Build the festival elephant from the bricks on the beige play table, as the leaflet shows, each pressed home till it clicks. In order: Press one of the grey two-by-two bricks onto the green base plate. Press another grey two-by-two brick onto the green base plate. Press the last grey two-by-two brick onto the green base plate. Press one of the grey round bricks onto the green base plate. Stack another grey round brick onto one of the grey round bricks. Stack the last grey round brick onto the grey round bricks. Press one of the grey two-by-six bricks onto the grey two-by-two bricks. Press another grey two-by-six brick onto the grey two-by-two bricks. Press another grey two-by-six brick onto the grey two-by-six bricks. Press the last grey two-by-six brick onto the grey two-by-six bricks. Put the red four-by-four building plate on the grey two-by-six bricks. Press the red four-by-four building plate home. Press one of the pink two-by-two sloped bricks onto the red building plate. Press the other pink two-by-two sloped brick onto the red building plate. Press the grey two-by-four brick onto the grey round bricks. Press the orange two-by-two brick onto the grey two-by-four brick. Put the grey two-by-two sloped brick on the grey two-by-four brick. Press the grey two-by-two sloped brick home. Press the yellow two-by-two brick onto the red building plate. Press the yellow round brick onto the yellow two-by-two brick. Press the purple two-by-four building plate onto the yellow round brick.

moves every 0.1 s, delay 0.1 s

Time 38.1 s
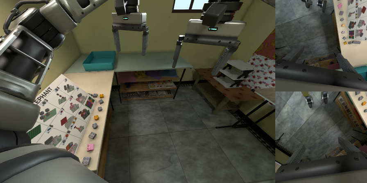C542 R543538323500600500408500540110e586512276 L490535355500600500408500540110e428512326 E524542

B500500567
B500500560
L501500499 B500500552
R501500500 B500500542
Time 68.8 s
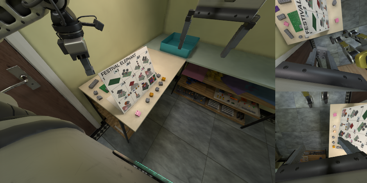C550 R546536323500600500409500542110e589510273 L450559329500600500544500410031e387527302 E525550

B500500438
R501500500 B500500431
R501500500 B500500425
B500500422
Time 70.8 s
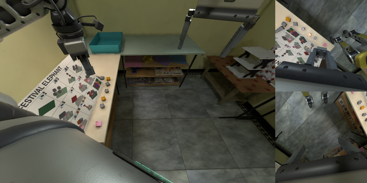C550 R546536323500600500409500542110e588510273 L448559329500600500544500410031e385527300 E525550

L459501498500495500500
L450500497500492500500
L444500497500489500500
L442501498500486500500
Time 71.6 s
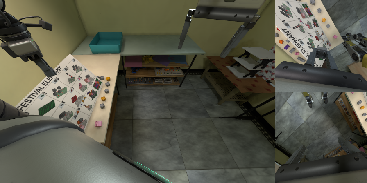C550 R546536323500600500409500542110e589510273 L404560327500600500572500430031e374525265 E525550

L446504499500485501500e502477474
L446511500501484500500
L448519501501484500500
L452527501500484501500
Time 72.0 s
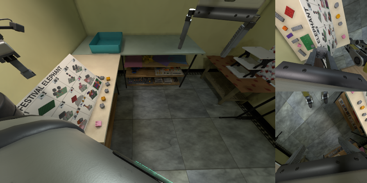C550 R546535323500600500409500542110e589510273 L381564327501600500586500448031e375519256 E525550

L461535501500484501500
L470541501500484501500e499506500
L479547501500484500500e499508502
L485551501500485500500e499507504
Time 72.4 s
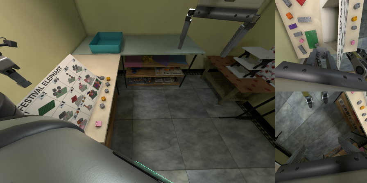C550 R546535323500600500409500542110e589510273 L367581328500600500595500470031e374520256 E525550

L488555500500485500500e499507507
L489556500501484501500e499508511
L489555500500485501500e499511514
L489553500500486500500
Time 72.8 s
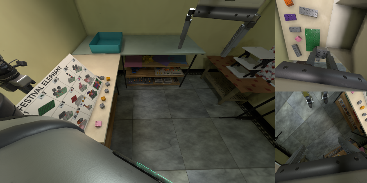C550 R546535323500600500409500542110e589510273 L362604327499600500600500492031e374524261 E525550

L490551501501489500500
L490548500501493500500
R500500500 L492539500500497500500
L494530500
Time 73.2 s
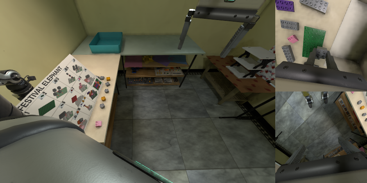C550 R546536323500600500409500542110e589510273 L358625327500600500600500504031e374528271 E525550

L497520500
L499512499
L500506499e501504501
L500502500
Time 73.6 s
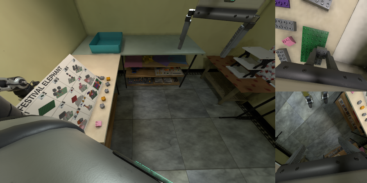C550 R546535323500600500409500542110e589510273 L357631327500600500600500504031e375530275 E525550

L500500500500499500500
hold
hold
hold
L500512502
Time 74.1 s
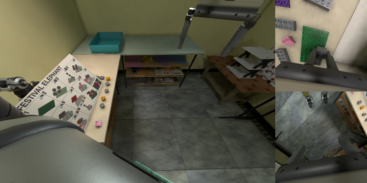C550 R546535323500600500409500542110e588510273 L357631327500600500600500505031e375530274 E525550

L499522503e506502523
L499519503501501500500e505501521
L499509500e503499510
L500503499e501499504
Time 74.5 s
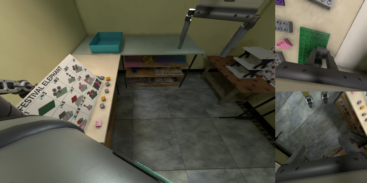C550 R546536323500600500409500542110e589510273 L357638328500600500600500504031e377531281 E525550

Le500499504
L500501500
L501501500
hold
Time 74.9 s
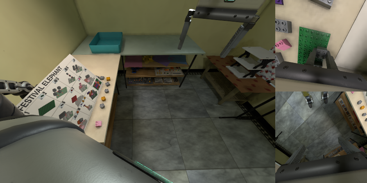C550 R546536323500600500409500542110e589510273 L357638328500600501600500504031e377531282 E525550

hold
hold
L500500499
L500499499499500500500e500497502
L500499499e500497503
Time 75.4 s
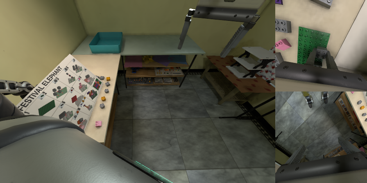C550 R546536323500600500409500542110e589510273 L357638328500600500600500504031e377531283 E525550

Le500497503
L501501500
L500501500
L500502500
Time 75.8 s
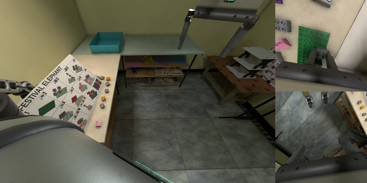C550 R546536323500600500409500542110e589510273 L357639328500600500600500504031e378530284 E525550

Le501498504
L500501501
hold
hold
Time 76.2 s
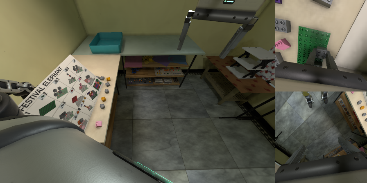C550 R546536323500600500409500542110e589511273 L357640328500600500600500504031e378530285 E525550

hold
L501505500
L501509500501501500500
L501509500
hold
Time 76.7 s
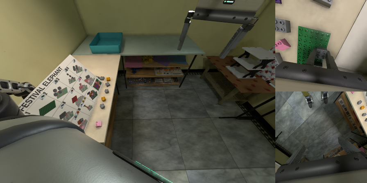C550 R546536323500600500409500542110e588511274 L357641328500600500600500504031e378531286 E525550

hold
L501504499
L501502499500501500514
L501501499500501500510
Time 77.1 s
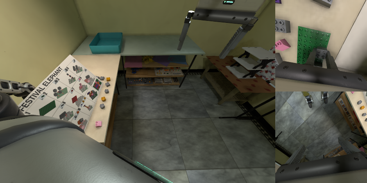C550 R546536323500600500409500542110e589511273 L357640328500600500600500504033e378531286 E525550

hold
L500500500500500500500
L500498500
L500487499
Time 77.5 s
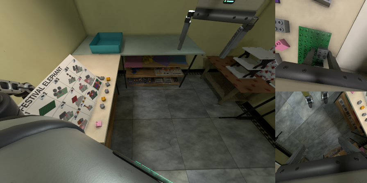C550 R546536323500600500409500542110e589511273 L357641328500600500600500503041e378530285 E525550

L501474499
L504460502500499500500e494482476
L507452506500499500510
L509448507500498500500
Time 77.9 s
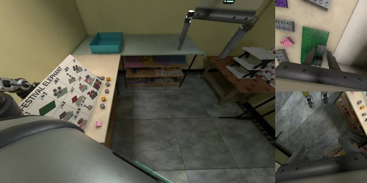C550 R546536323500600500409500542110e589511273 L359628328500600500600500504041e376524276 E525550

L510446507500496500500
L509445506500495500500
L509445505500494499500
L509445505499494499500
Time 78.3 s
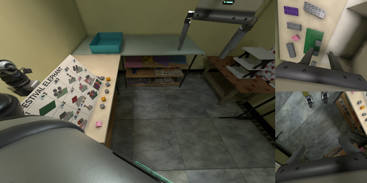C550 R546537323500600500409500542110e589511273 L362605331499600501600501510051e375516266 E525550

L510445507499494499500e502492490
L512446509500494499500e502494494
L515449512500493499500e502494500
L520453516499493500500e501496510
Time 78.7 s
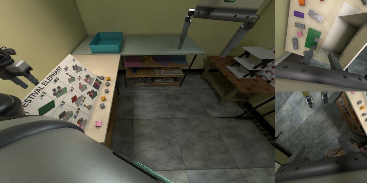C550 R546535323500600500409500542110e589510273 L367580334499600501598501518051e376511264 E525550

L526459522499494500500
L532467528500494499500
L536475531500493499500
L540485535500493499500
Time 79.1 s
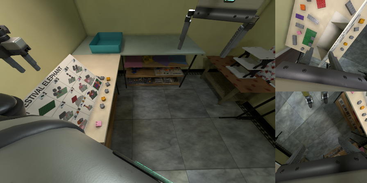C550 R546536323500600500409500542110e589510273 L378564344499600501596501528051e377513273 E525550

L543493537500494499500
L544498537499494499500
L544500536500494500500
L543503535500494500500
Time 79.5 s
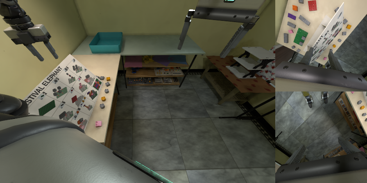C550 R546536323500600500409500542110e589510273 L396561359500600500593500537051e382526294 E525550

L542506535500494500500
L541514534500493500500e532525541
L540522532501494500500e528514531
L534531528501494500500e524513523
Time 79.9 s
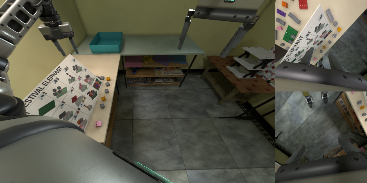C550 R546536323500600500409500542110e589510273 L413565374500600500589500546051e395538312 E525550

L527539523500494500500e520514516
L521547518500494500500
L516551513501494500500
L511554510501494500500
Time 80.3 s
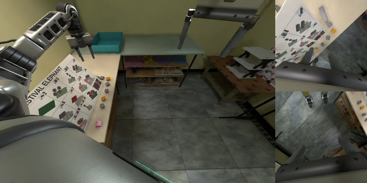C550 R546536323500600500409500542110e589510273 L425582383500600499585501553051e402545317 E525550

L508555509500494500500
L508557508500494500500
L510557506501495500500
L511553506501497500500
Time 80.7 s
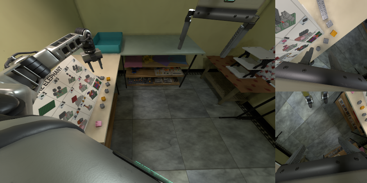C550 R546536323500600500409500542110e589510273 L428606386500600499579501561051e407553318 E525550

L511548507
L508540506
L505532504
L502522502
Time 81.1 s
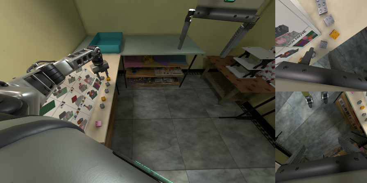C550 R546536323500600500409500542110e589510273 L432625389500600500578501562051e415559320 E525550

L501513501
L500505500500499500500
hold
L500500500
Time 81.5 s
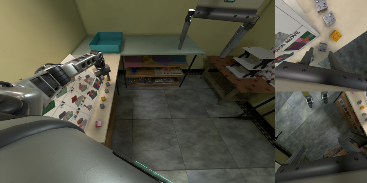C550 R546536323500600500409500542110e589510273 L433630389500600500578500563051e417561320 E525550

hold
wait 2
L502509502
L504518504500501500500
L504522503
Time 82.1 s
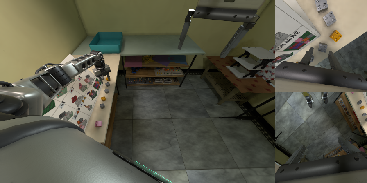C550 R546536323500600500409500542110e589510273 L433633390500600500578500563051e420562322 E525550

L501519501
L499514500
L500508500
hold
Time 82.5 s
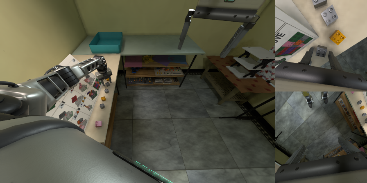C550 R546536323500600500409500542110e589510273 L434640390500600500578500562051e425564322 E525550

L500501500
L499500500500500500460
L499500500500500500460
L500500500500500500467
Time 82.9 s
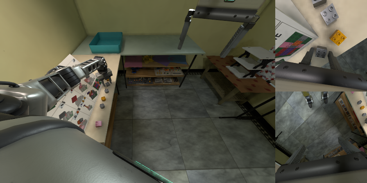C550 R546536323500600500409500542110e589510273 L434641390500600500579500562031e425564322 E525550

hold
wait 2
L499487500
L497472500
L492460496
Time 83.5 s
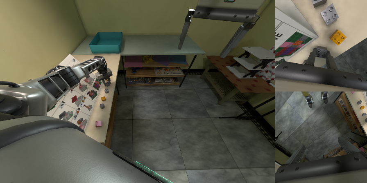C550 R546536323500600500409500542110e589510273 L434637390499600500579500562031e421562321 E525550

L488455491
L484453486500502500500
L481453482500503500500
L480453481499504499500
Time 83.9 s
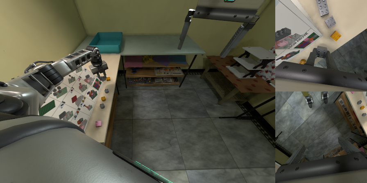C550 R546536323500600500409500542110e589510273 L428618386499600501580500560031e405554316 E525550

L480452482499506499500
L480453482499506500500
L480454482499506500500
L480456482499506499500
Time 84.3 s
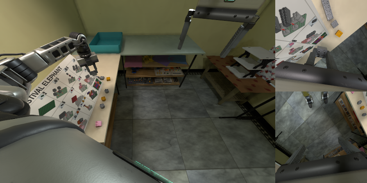C550 R546536323500600500409500542110e589510273 L420598378499600501584500554031e394544309 E525550

L480457481499507499500
L475459479500507500500
L470461477500506500500
L467466474499506500500
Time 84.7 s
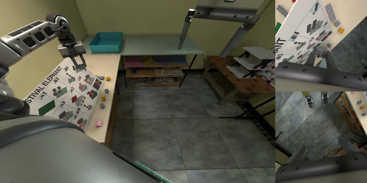C550 R546536323500600500409500542110e589510273 L410580370499600501589500546031e386533300 E525550

L467471471499506500500
L465478468500506500500
L463484467500506500500
L461492467500506500500
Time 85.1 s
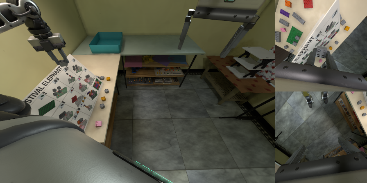C550 R546536323500600500409500542110e589510273 L395569357499600500593500538031e379517285 E525550

L460499467500506500500
L460506465500506500500
L460511464499506500500e498488465
L463519465499506500500
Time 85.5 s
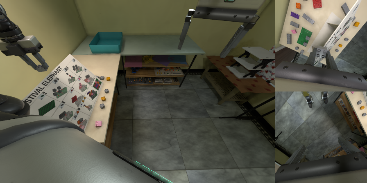C550 R546536323500600500409500542110e589510273 L378569342500600501596500529031e377508269 E525550

L466526468500506500500
L470533472500506500500
L473537476500506500500
L475542479500506501500
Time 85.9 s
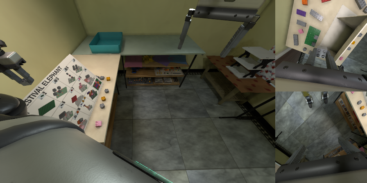C550 R546535323500600500409500542110e589510273 L364581329500600500598500520031e377508261 E525550

L475545480500506501500
L476546481500507500500e496515500
L477546482500506500500e496517502
L479547483500505501500e496518506
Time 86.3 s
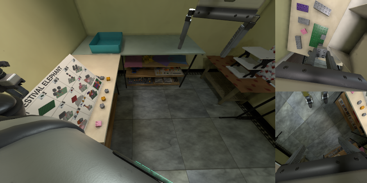C550 R546536323500600500409500542110e589510273 L354600321500600500599500511031e375513261 E525550

L480546483500504501500
L481543484500503500500
L482540485500502500500
L486534488
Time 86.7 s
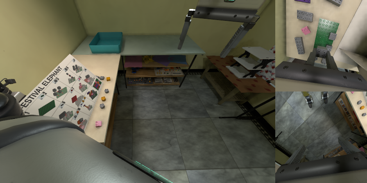C550 R546536323500600500409500542110e589510273 L345620314500600500600500506031e374522265 E525550

L489527491
L494518495
L498511498
L500505500
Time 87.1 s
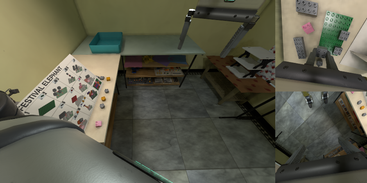C550 R546536323500600500409500542110e589510273 L342630311500600500600500505031e374526269 E525550

hold
hold
hold
L503503500
L506507500
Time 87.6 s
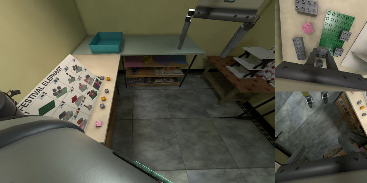C550 R546536323500600500409500542110e589510273 L342631311500600500600500505031e374527269 E525550

L505514500
L501518500e500512507
L500514501
L499507500
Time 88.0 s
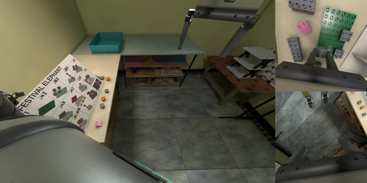C550 R546535323500600500409500542110e588510273 L343636311500600500600500505031e375530272 E525550

L500503500
L501502500
hold
hold
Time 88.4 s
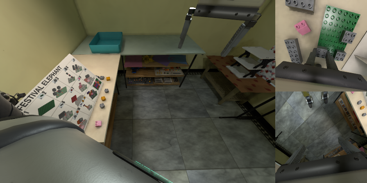C550 R546535323500600500409500542110e588510273 L343638311500600500600500505031e375530273 E525550

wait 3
L501505500
L501509500
L501509500
hold
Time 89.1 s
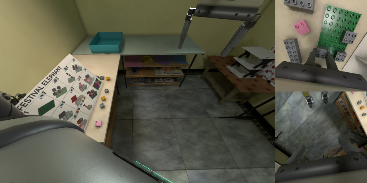C550 R546535323500600500409500542110e588510274 L343638311500600500600500505031e374531274 E525550

hold
L501504500
L501501500500500500515
L501501500500500500510
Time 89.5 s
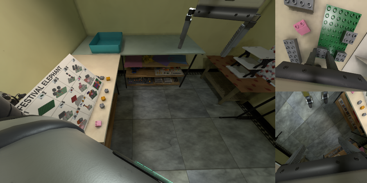C550 R546535323500600500409500542110e588510273 L343638311500600500600500505031e375530273 E525550

hold
L500499501
L500498500
L501489500
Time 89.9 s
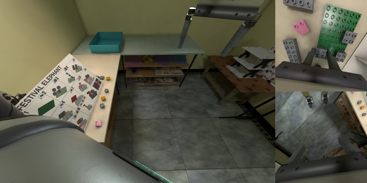C550 R546535323500600500409500542110e588510273 L344638311500600500600500505041e375530273 E525550

L501480499
L500476499
L499479500
L499487501
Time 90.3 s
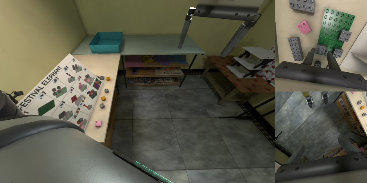C550 R546535323500600500409500542110e588510273 L344630311499600500600501505041e374525268 E525550

hold
hold
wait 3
L500501499
hold
